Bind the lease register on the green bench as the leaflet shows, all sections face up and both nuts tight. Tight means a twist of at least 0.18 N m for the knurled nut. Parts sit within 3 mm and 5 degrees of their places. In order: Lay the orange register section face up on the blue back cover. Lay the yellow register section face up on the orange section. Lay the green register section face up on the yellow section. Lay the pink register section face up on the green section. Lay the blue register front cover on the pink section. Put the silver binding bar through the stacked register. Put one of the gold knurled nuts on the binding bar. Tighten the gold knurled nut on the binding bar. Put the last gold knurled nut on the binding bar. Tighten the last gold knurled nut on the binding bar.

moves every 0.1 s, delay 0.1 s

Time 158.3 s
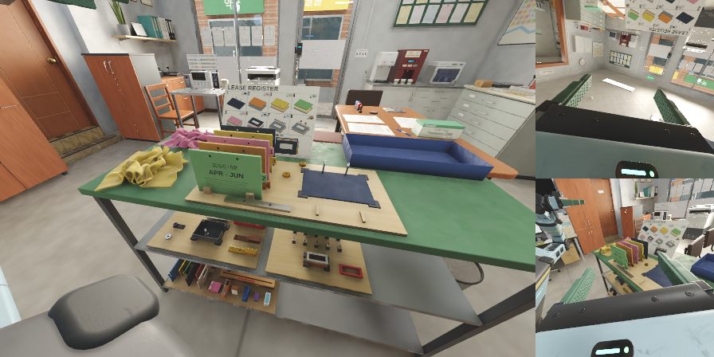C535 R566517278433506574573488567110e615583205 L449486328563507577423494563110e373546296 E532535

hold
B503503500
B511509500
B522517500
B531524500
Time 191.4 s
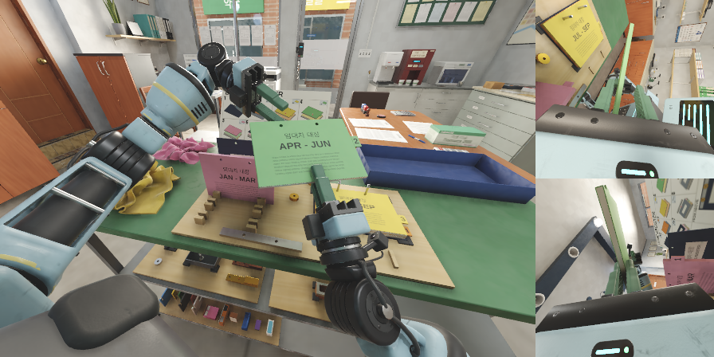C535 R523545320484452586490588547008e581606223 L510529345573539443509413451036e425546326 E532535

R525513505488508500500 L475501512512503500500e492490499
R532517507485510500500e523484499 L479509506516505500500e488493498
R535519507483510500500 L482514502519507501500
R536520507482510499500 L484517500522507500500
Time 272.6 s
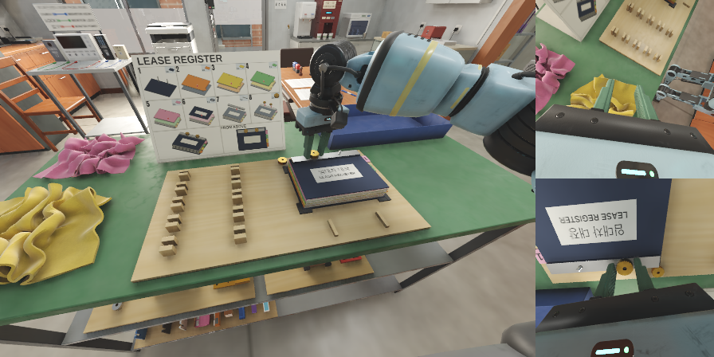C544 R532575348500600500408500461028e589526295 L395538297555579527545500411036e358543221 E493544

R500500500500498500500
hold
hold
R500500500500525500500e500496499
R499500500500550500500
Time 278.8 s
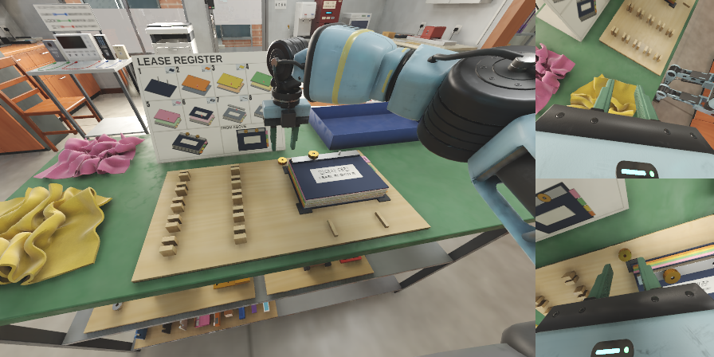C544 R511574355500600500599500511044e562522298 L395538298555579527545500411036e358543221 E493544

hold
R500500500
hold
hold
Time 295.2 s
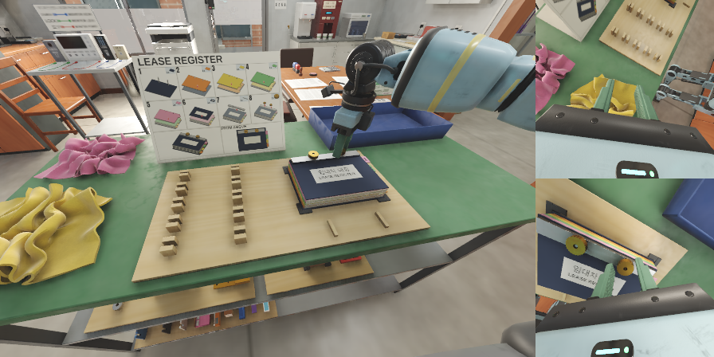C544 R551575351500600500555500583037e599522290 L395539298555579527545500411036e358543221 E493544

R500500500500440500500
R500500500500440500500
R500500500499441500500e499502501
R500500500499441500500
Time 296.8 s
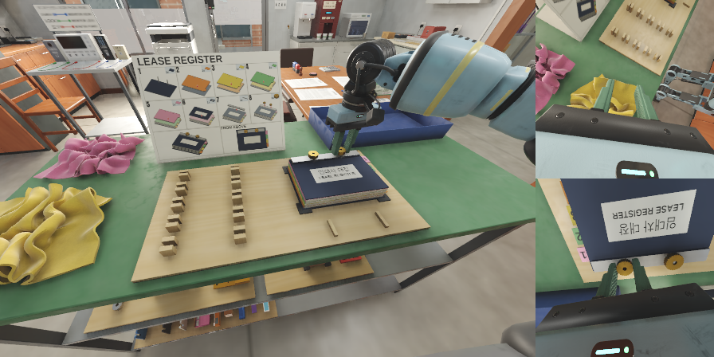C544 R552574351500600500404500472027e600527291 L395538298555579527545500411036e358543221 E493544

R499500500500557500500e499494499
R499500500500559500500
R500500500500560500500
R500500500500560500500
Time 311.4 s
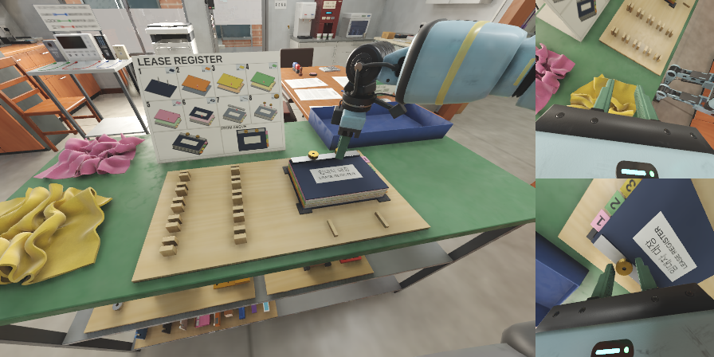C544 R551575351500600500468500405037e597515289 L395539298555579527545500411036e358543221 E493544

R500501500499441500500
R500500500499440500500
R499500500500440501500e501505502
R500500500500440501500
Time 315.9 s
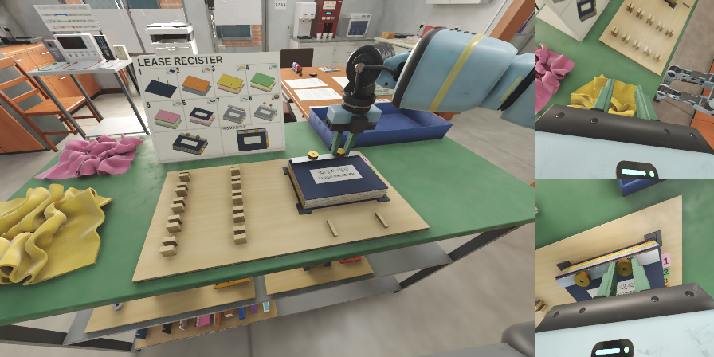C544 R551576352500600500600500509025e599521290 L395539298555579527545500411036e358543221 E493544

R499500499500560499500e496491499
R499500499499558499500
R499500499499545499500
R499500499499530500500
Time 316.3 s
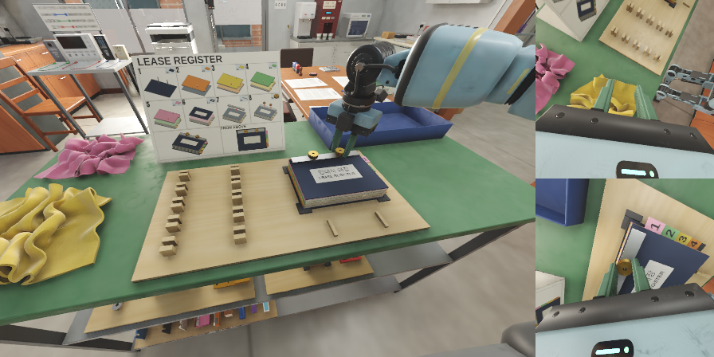C544 R551575351500600501562501421025e598518290 L395539298555579527545500411036e358543221 E493544

R500500500500490500500
hold
hold
hold
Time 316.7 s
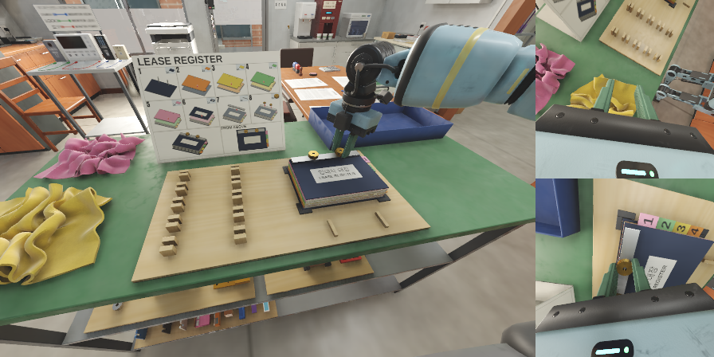C544 R552575351500600501556500417025e598518290 L395539298555579527545500411036e358543221 E493544

hold
R500500500500507500500
R500500500500514500500
R500500500500511500500
R500500500500505500500
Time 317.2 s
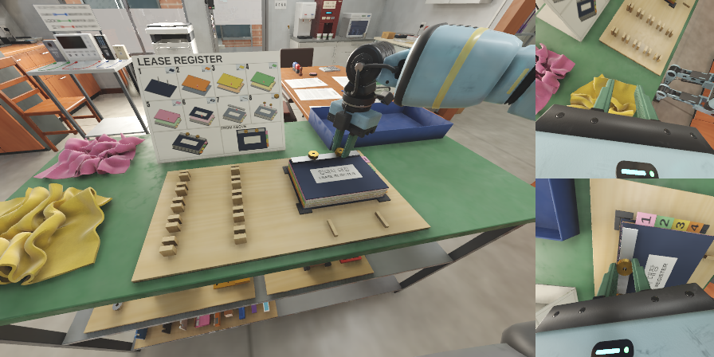C544 R552575351500600500551500414025e598518290 L395539298555579527545500411036e358543221 E493544

hold
hold
R500500500500501500519
hold
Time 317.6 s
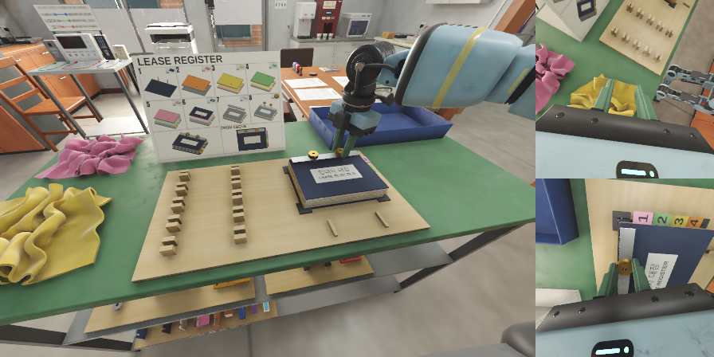C544 R552575351500600500546500411025e598518289 L395539298555579527545500411036e358543221 E493544

hold
hold
R500498500
R500494500
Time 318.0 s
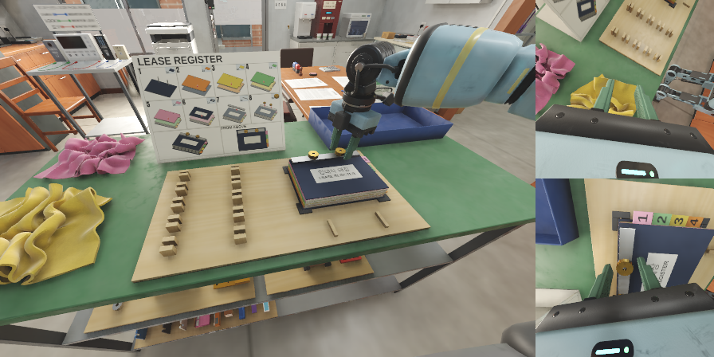C544 R552575351500600500545500411044e598518289 L395539298555579527545500411036e358543221 E493544

R499487500
R499481500
R499477498502500501504
R499475494504500502500
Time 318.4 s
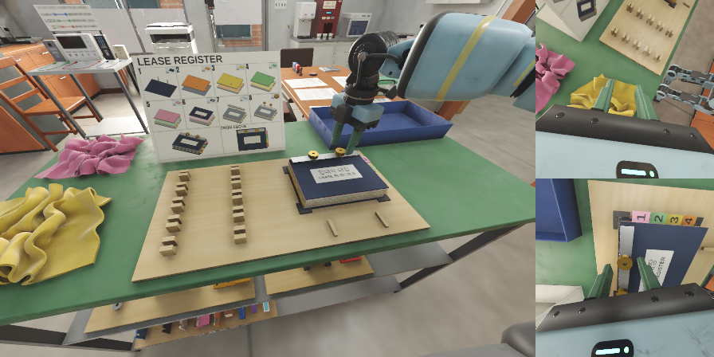C544 R551570351500600501545501411044e598516289 L395539298555579527545500411036e358543221 E493544

R498475489508500504503
R496477482512500506500
R495479476515500507506e538503477
R494479474518500508500e540513477
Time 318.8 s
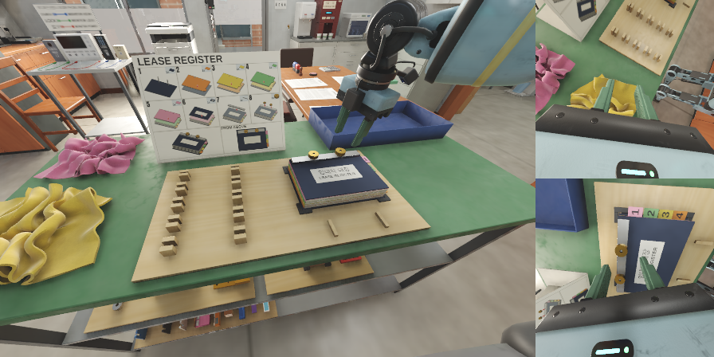C544 R550560346494599512545514412051e606512283 L395539298555579527545500411036e358543221 E493544

R494479473519500509506e537518478
R493478472518500510500e533518478
R493479473517500509506e528515479
R494480475517500508500e521513482
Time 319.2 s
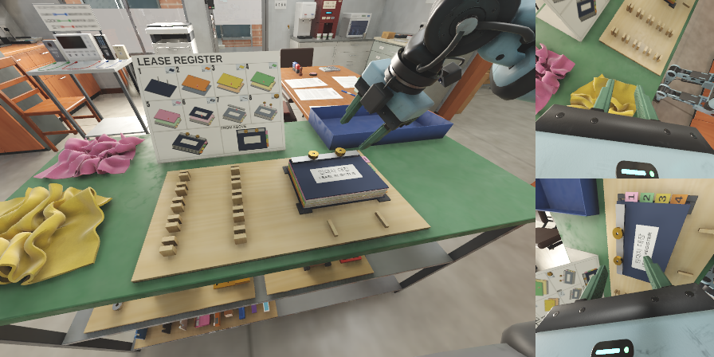C544 R548550335482590539541543420063e621518273 L395538298555579527545500411036e358543221 E493544

R495484480514500506500
R497489486509499505500
R498493492505499503500
hold
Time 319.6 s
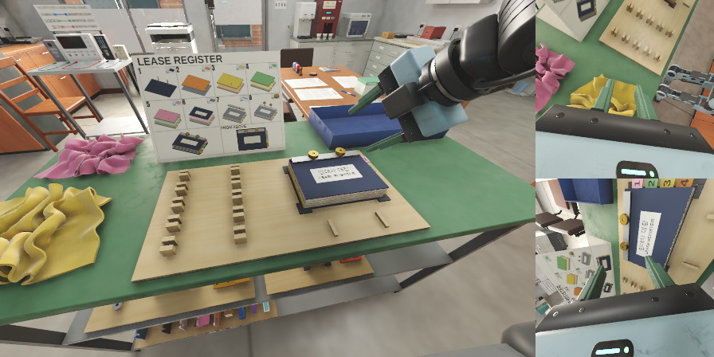C544 R546543326473578557536563431069e629522266 L395538298555579527545500411036e358543221 E493544

R500500499
hold
hold
R500500500
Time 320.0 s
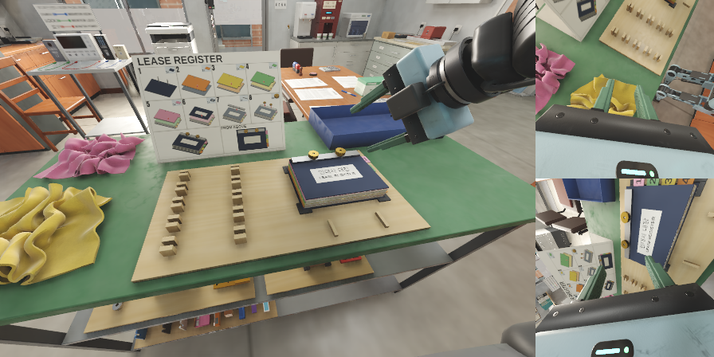C544 R546542325473577558535564432069e630522265 L395538298555579527545500411036e358543221 E493544

hold
hold
hold
hold
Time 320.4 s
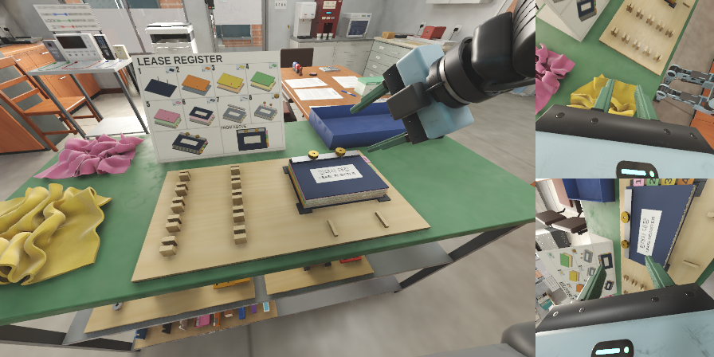C544 R546542325473577558536564432069e630522266 L395538298555579527545500411036e358543221 E493544

hold
hold
hold
hold
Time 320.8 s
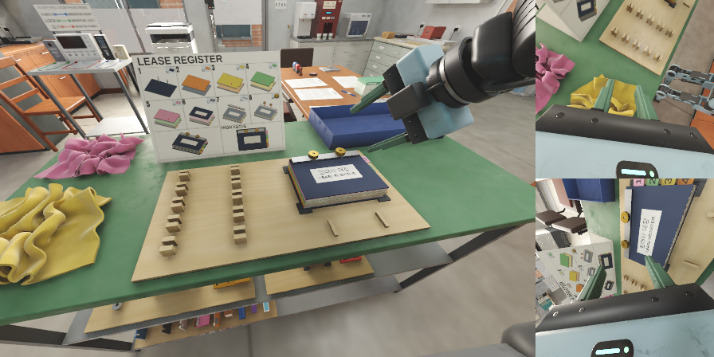C544 R546542325473577558536564432069e630522266 L395538298555579527545500411036e358543221 E493544

done
